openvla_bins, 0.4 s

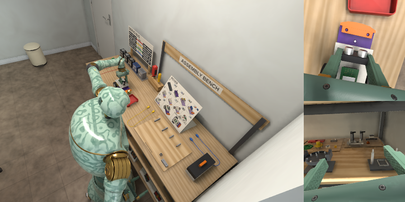R -73 610 1199, 82 -31 48, 57 51 -64, 110. L -267 -182 1578, 6 82 57, -83 36 -43, 45. Base. Camera 2033, 9 -67 -74

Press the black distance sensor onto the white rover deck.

128 128 128 128 128 128 255 127 133 133 129 128 128 78 128 128 128
